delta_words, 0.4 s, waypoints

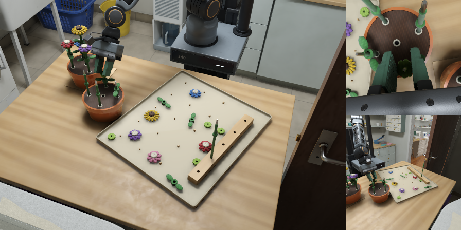R -231 748 947, -24 79 -57, -92 0 39, 23. Base. Camera 898, 1 71 70, 100 -2 0

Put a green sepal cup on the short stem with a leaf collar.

R down 1 open 17 B500500500
